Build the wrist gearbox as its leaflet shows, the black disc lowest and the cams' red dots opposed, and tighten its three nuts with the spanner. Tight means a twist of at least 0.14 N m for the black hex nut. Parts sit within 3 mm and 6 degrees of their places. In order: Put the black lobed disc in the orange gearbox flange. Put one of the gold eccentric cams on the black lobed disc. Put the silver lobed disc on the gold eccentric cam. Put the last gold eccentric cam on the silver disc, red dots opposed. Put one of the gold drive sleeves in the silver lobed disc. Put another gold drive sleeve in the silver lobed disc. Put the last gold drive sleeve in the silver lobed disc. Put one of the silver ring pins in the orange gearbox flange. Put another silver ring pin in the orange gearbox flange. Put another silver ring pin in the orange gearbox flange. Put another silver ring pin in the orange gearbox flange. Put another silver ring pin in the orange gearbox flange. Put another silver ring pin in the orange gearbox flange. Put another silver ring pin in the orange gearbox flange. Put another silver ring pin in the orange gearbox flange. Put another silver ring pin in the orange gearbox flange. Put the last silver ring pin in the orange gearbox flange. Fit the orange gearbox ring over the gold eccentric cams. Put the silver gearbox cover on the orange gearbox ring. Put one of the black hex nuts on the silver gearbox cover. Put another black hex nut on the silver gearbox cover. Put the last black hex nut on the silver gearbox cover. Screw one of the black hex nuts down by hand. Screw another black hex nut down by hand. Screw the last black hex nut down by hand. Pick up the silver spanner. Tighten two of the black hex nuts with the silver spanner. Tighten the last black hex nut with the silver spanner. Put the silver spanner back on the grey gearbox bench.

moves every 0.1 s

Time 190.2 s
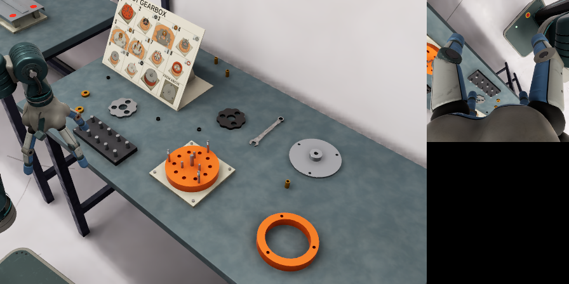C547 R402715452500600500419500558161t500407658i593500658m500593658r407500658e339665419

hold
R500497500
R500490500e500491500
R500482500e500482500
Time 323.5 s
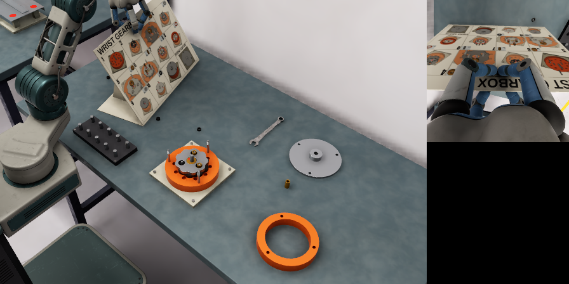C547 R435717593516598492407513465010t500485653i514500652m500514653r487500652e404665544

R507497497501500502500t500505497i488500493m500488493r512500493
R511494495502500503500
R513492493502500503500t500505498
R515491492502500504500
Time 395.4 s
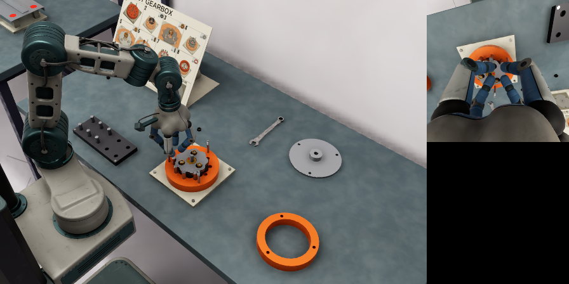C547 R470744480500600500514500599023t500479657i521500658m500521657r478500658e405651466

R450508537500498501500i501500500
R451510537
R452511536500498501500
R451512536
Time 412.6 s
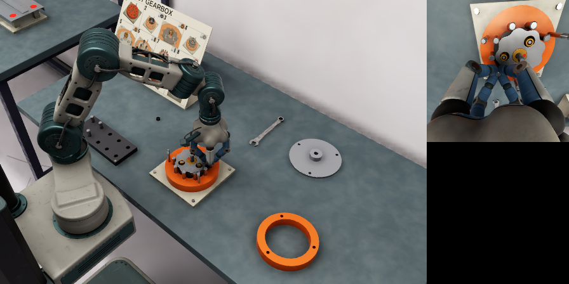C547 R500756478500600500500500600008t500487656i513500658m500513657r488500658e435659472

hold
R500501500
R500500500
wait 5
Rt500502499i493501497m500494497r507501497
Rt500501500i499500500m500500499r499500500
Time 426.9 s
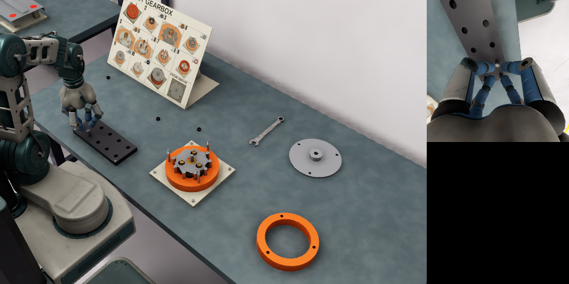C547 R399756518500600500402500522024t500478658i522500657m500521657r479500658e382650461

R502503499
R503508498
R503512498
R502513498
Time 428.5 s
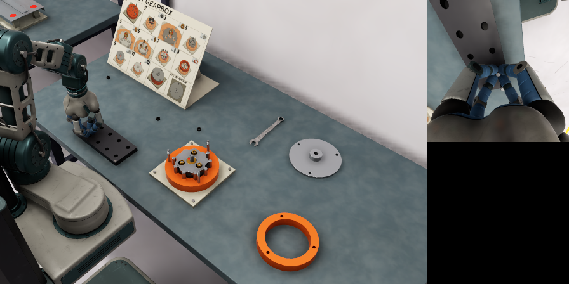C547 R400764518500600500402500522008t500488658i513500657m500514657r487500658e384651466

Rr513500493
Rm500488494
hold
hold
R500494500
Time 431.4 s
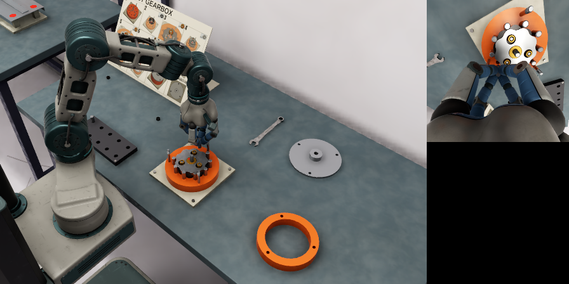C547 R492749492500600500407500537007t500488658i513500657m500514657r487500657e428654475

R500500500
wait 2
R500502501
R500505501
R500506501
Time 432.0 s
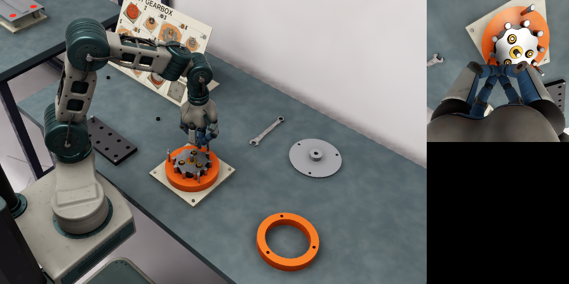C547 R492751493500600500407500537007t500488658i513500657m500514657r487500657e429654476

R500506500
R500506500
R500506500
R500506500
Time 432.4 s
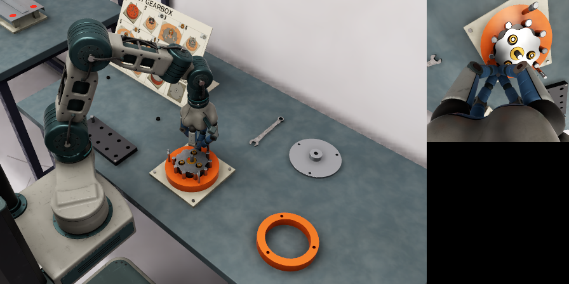C547 R492753493500600500407500537007t500488657i513500657m500514657r487500657e430655476

R500506500t500505497i492501496m500492497r508501496
R500506500i492501496r508501496
R500505500i492501496m500492496r509501495
R500505500i492501496r509501495
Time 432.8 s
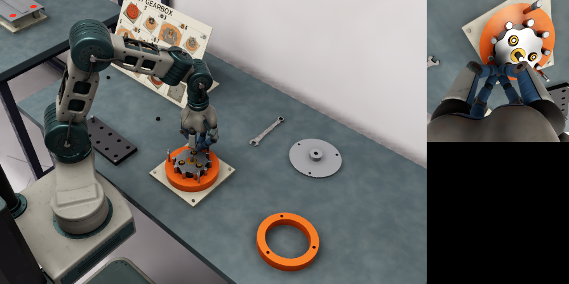C547 R492756493500600500407500537008t500487657i513500657m500514658r487500657e430655476

R500505500i492501496r509501495
R500504500t500506497i492501496r509501495
R500499500t500507496i492501495m500490495r511501494
Ri492501495r511501494
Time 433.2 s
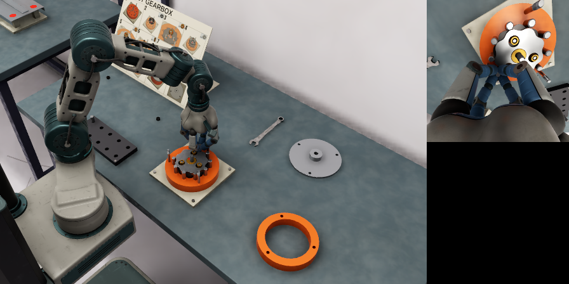C547 R492756492500600500407500537007t500488657i513500657m500514657r487500657e431655476

Ri492501495r511501494
Rt500507497i491501496r510501495
Ri491501496r510501495
Ri491501496r510501495
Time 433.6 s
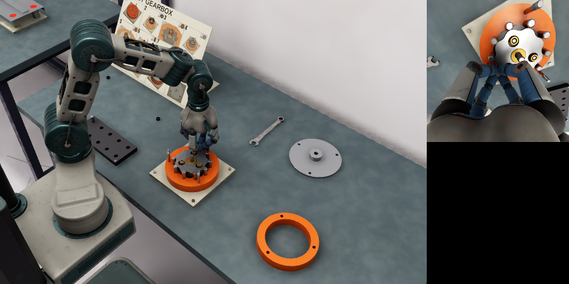C547 R492756492500600500407500537007t500488657i513500657m500514657r487500657e431655476

Rt500506497i493501496m500492496r509501496
R500501500i493501496r509501496
Ri493501496r509501496
R500501501i493501496r509501495
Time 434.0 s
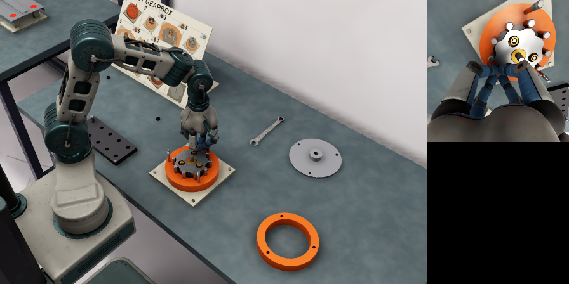C547 R492756492500600500407500537008t500488657i513500656m500514657r487500657e431655476

R500502501i493501497r509501495
R500501501i492501496m500491495r510501495
Rt500507497i491501496m500489495r511501495
R499501501t500508496i489501495m500488494r512501494
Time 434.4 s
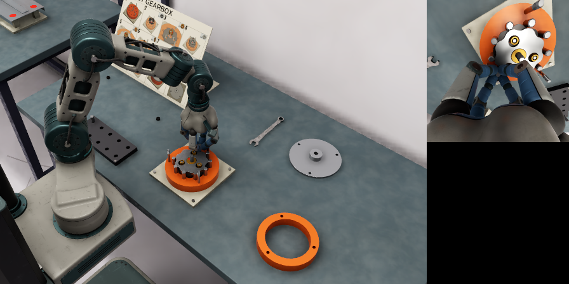C547 R492756493500600500407500537007t500488657i513500656m500514657r487500657e431655476

Ri489501495r512501493
R499501500i490501495r512501493
Ri490501495r512501493
R499500500i490501495r512501494
Ri490501495r512501494
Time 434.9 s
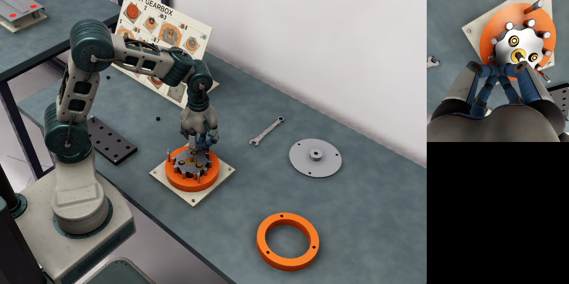C547 R492756492501600500407500537007t500488657i513500657m500514657r487500657e431655476

R500501500i490502495r512502494
Ri490502495r512502494
Ri490502495r513502493
Ri490502495m499488494r513502493
Ri490502495m499488494r513502493
Ri490502495m499488494r512502493
Ri490502495m499488494r512502493
R500500501499500501500i490502495m499488494r512502494
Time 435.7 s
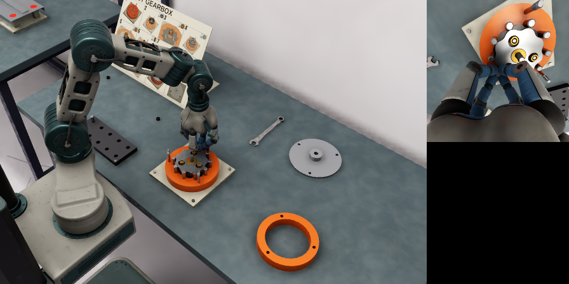C547 R492756492500600500407500537007t500488657i513500657m500513657r487500657e431655476

R500498501i490502495m499488494r512502494
R500497501498500501500i490502495m499488494r512502494
R500498501497499501500i490502495m499488494r512502494
R500499501497499501500i489502495m499488494r512502494
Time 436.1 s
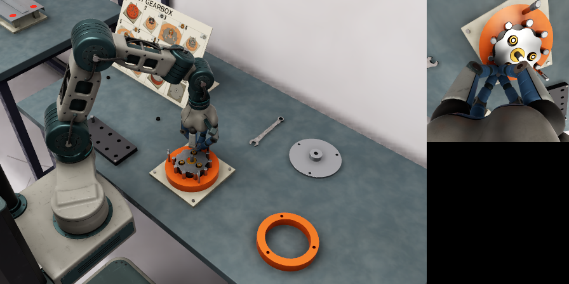C547 R492755493499600498407500537007t500488657i513500657m500513657r487500657e432656477

R500500501497500501500i489502495m499488494r512502494
R500500501497500501500i489502495m499488494r512502494
R501500501496500502500i489502494m499488494r512502494
Ri489502494m499488494r512502494
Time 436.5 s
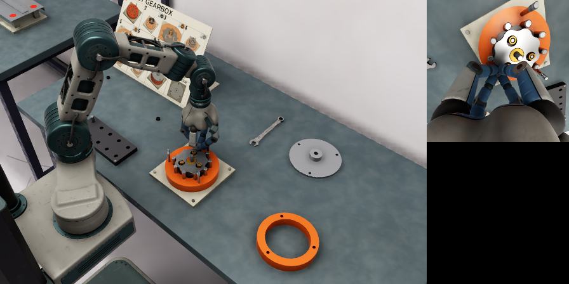C547 R492755493497600493407500537007t500488657i513500657m500514657r487500657e433656479

R500502501497500501500i489502494m499488494r512502494
Ri489502494m499488494r512502494
Ri489502494m499488494r512502494
Ri489502494m499488494r512502494
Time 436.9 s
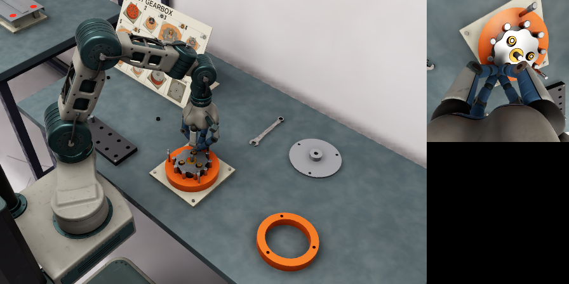C547 R492756492496599491407500537007t500488657i513500657m500513657r487500657e434657480

Ri489502494m499488494r512502494
Ri489502494m499488494r512502494
Ri489502494m499488494r512502494
R501503501i489502494m499488494r512502494
R501505501i489502494m499488494r512502494
Ri489502494m499488494r512502494
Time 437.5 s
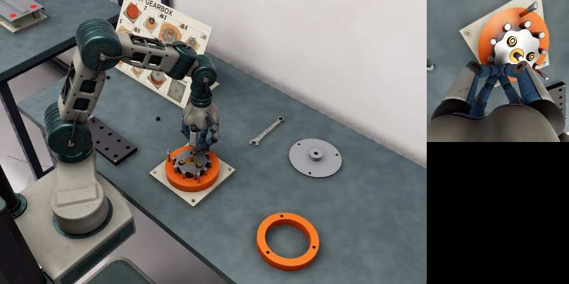C547 R492756492496599491407500537007t500488657i513500657m500513657r487500657e434657480

Ri489502494m499488494r512502494
R500500501i489502494m499488494r512502494
Ri489502494m499488494r512502494
Ri489502494m499488494r512502494
Ri489502494m499488494r512502494
Ri489502494m499488494r512502494
Ri489502494m499488494r512502494
Ri489502494m499488494r512502494
Ri489502494m499488494r512502494
R501501501i489502494m499488494r512502494
Ri489502494m499488494r512502494
R501501502i489502494m499488494r512502494
R500501502500499500500i489502494m499488494r512502494
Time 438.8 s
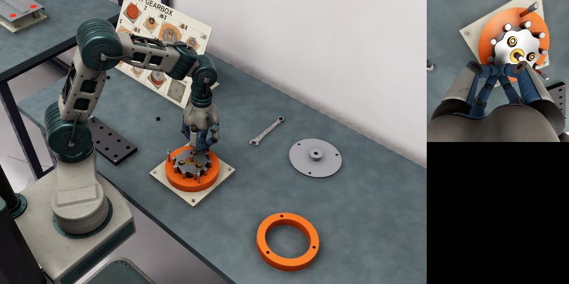C547 R492756492496599491407500537007t500488657i513500657m500513657r487500657e434657480

R499501502i489502494m499488494r512502494
Ri489502494m499488494r512502494
Ri489502494m499488494r512502494
R498501501i489502494m499488494r512502494
R499501500i489502494m499488494r512502494
Ri489502494m499488494r512502494
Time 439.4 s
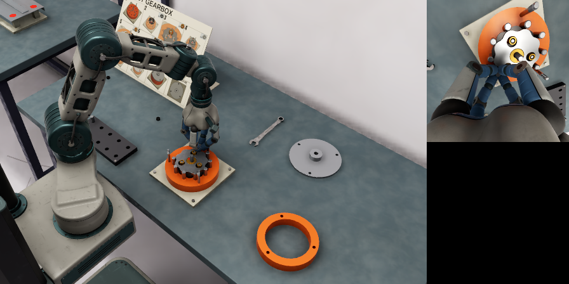C547 R492756492496600491407500537007t500488657i513500657m500513657r487500657e434657480

Ri489502494m499488493r512502494
R500501501i489502494m499488493r512502494
Ri489502494m499488494r512502494
Ri489502494m499488494r512502494
Ri489502494m499488494r512502494
Ri489502494m499488494r512502494
Ri489502494m499488494r512502494
Ri489502494m499488494r512502494
R500501501501499500500i489502494m499488494r512502494
R500501501502499499500i489502494m499488494r512502494
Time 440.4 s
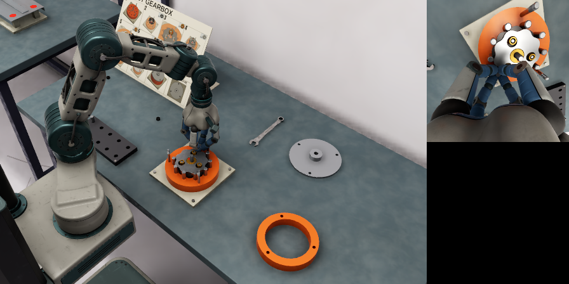C547 R492756492496600492407499537007t500488657i513500657m500513657r487500657e434657479

R499501501503500499500i489502494m499488494r512502494
R499501501503500499500i489502494m499488494r512502494
R500501500503499498500i489502494m499488494r512502494
R500501500503499498500i489502494m499488494r512502494
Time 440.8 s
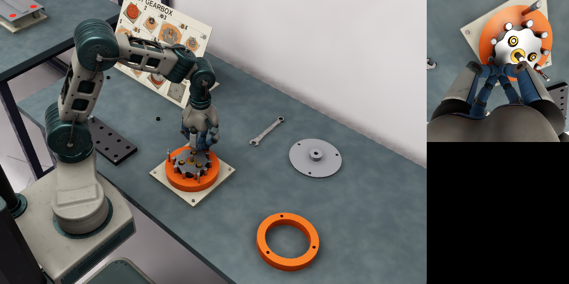C547 R492756493498600496407500537007t500488657i513500657m500513657r487500657e433656478

R499501500503500499500i489502494m499488494r512502494
R500501500503500499500t500507496i490502494m499488493r512502493
Ri490502494m499488493r513502493
Ri490502495m498488494r513502494
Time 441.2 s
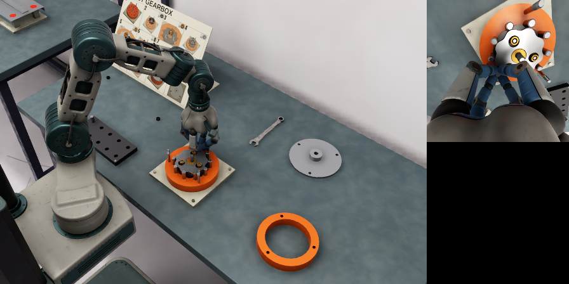C547 R492756493500600500407500537007t500488657i513500656m500513657r487500657e432655476

Ri490502495m498488494r512502494
Ri490502495m498488494r512502494
Ri490502495m498488494r512502494
Ri490502495m498488494r513502493
R500499500i490502495m498488494r513502493
R500498500500500501500i490502495m498488494r512502493
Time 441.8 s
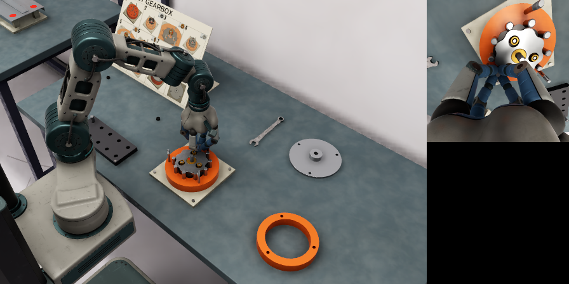C547 R492756493500600500407500537007t500488657i513500657m500513657r487500657e431655476

R500498500499500502500i490502495m498488494r512502494
R500498501499500503500i489502495m498487494r512502494
R501499501499499503500t500506498i491502496m498489495r510502495
R501500501498499503500t500505498i492501496m499490495r510501495
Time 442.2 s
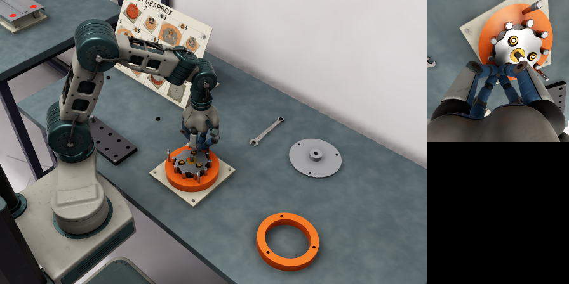C547 R492756492495600498407496537007t500487657i513500657m500513657r487500657e433656477

R501500501498500503500t500506497i491502495m498489494r511502494
R501500501499500503500t500507497i489502495m498488494r512502494
R501501501499500503500t500507496i489502494m498487493r513502493
R500502501i489502494m498487493r513502493
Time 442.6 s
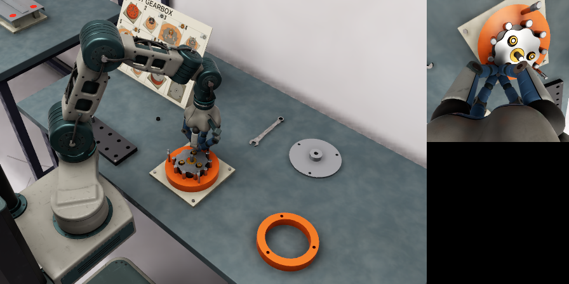C547 R492756492492600497407494537007t500487657i513500657m500513657r487500657e436657478

R500502501499499501500i489502494m498488493r513502493
Ri489502494m498488494r512502494
Ri489502494m498488494r512502494
Ri489502494m498488494r512502494
Ri489502494m498488493r512502493
Ri489502494m498487493r512502493
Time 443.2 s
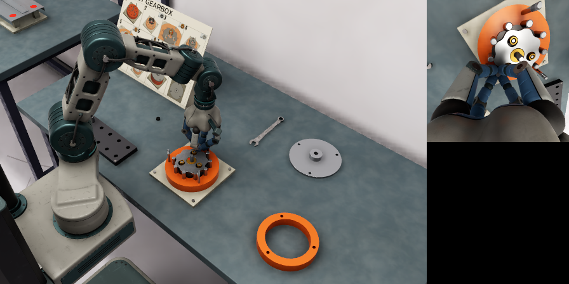C547 R492756492491600496407493537007t500487657i513500657m500513657r487500657e437657478

R500502501i489502494m498487493r512502493
R500503501i489502494m498488494r512502494
R500503501i489502494m498488494r512502494
Ri489502494m498488494r512502494
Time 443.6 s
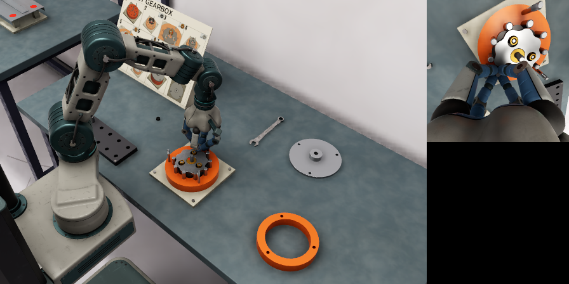C547 R492756492491600496407493537007t500488657i513500657m500513657r487500657e437657478

R500502501500500501500i489502494m498488494r512502494
Ri489502494m498488494r512502494
Ri489502494m498487493r512502494
R500500500500500500500t500507497i489502494m498487493r512502494
Ri489502494m498487493r512502494
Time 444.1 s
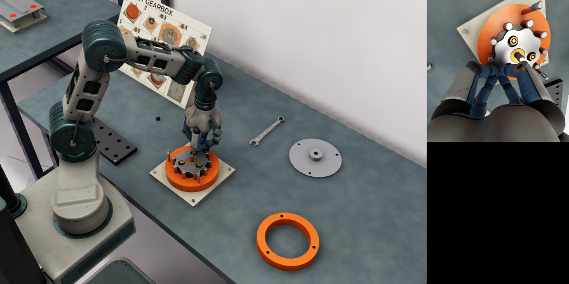C547 R492756492491599496408493537007t500487657i513500657m500513657r487500657e437657478

Ri489502494m498487493r512502493
Ri489502494m498487493r513502493
R500500500500500500500i489502494m498487493r513502493
Ri489501494m498487493r512502494
Ri489501494m498487493r512501494
Ri489501494m498487493r512501494
Rt500505498i492501496m499491496r509501496
Rt500501500i498500499m500497499r503500499
Rt500499500i501500500m500501500r499500500
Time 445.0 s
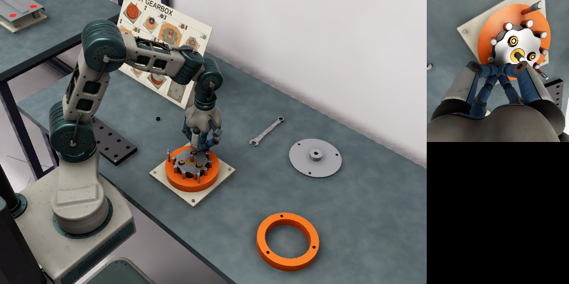C547 R492756492491600496408493537008t500487658i513500657m500514658r486500658e437657478

Rt500497500i504500500m500503500r497500500
Rt500496500m500503500r497500500
Rm500502499r498500499
Rt500498500i504500501
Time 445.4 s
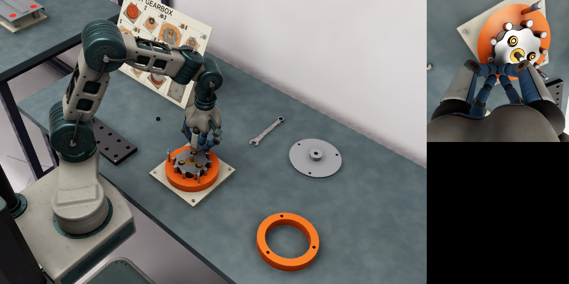C547 R492756492491599496408493537015t500484657i514500656m500517657r483500657e437657478

hold
R500498500t500499500i505500502
R500491500
R499482501500499500500i505500502
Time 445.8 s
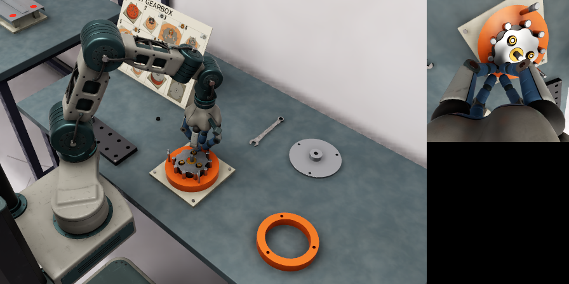C547 R492754492491599496408493537016t500483657i518500657m500517657r483500657e436657478

R497472502i501500500
R492469504t500495500i502500500m500504501r496500501
R482478508t500496500i502500500
R470490514500500500500
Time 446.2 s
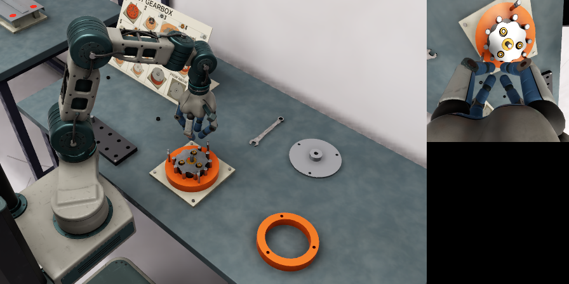C547 R487744495491600496407493537023t500479657i520500657m500520658r480500658e430654477

R458501519500500499500r498500500
R449506523i501500500
R445508525501499499500
R444509525501499498500
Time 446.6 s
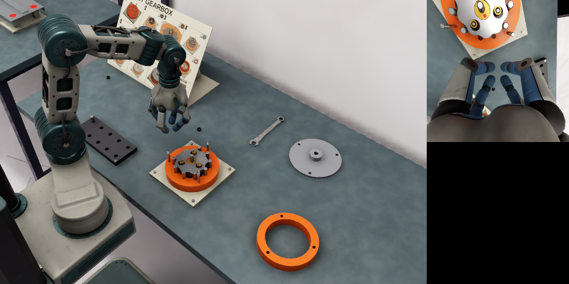C547 R465746505493600497407495536024t500479657i521500657m500521658r479500657e415651475

R444509525
R444508525501499499500
R444508525501499499500
R444509525501500499500
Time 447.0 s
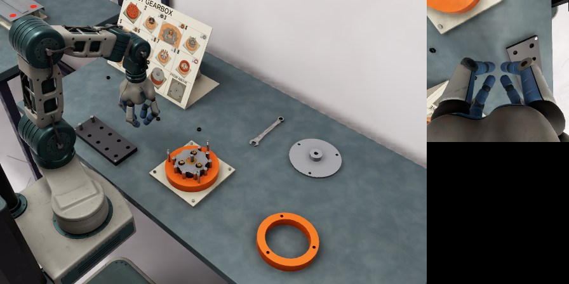C547 R441750516496600497406497535024t500479657i521500657m500521658r479500657e401650472

R444509526501500499500
R444509526502499499500
R444508525502499499500e480504501
R445508524501499499500
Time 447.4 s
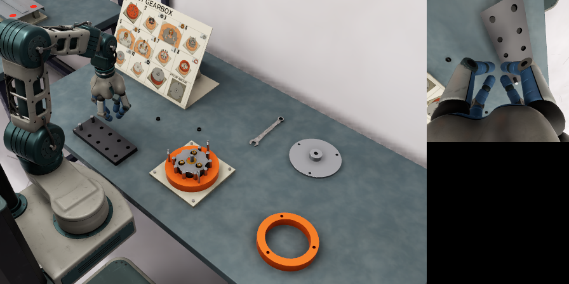C547 R418754527498600499406499535024t500479657i521500657m500521658r479500657e393651472

R449508522501500499500
R457507520501500499500
R468505515501499499500
R478503510
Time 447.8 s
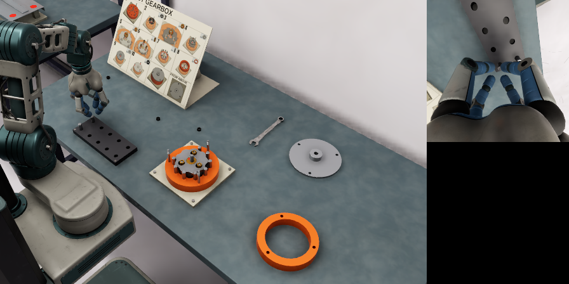C547 R401756535500600499406501534024t500479657i521500657m500521658r479500657e387653475

R490501505
hold
hold
R501501499
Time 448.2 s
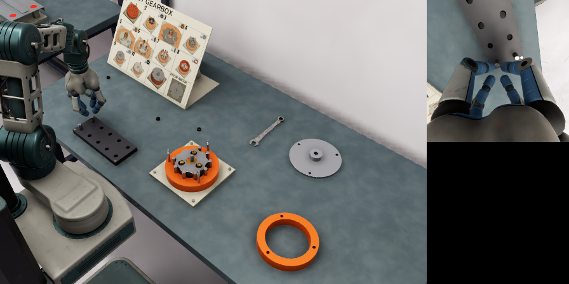C547 R399756535500600500406500534024t500479657i521500657m500521658r479500657e386653476

R502506498
R503510497
R502512498
R501513499
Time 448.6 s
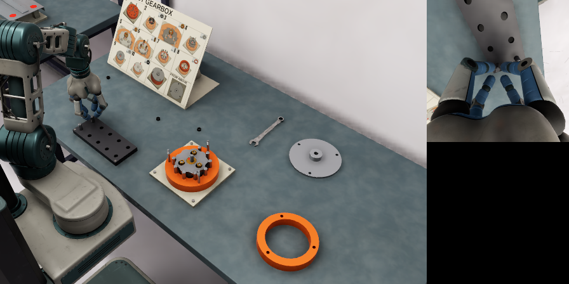C547 R400761535500600500406500534024t500479657i521500657m500521658r479500657e387653477

R501513499
R501511500t500505500i495500500m500494500r505500500
R500506500
Rt500505500i495500500m500494500r505500500
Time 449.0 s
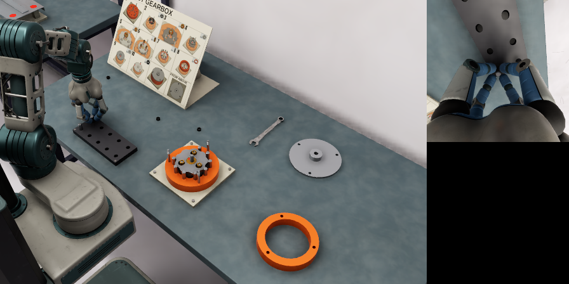C547 R400765535500600500406500534017t500482658i518500658m500518658r482500658e388654480

Rt500505500i495500500m500494500r505500500
Rt500505500i495500500m500494500r505500500
Rt500505500i495500500m500494500r505500500
Rt500501500i499500500m500497499r501500500
Rt500504498i494500497m500493496r505500497
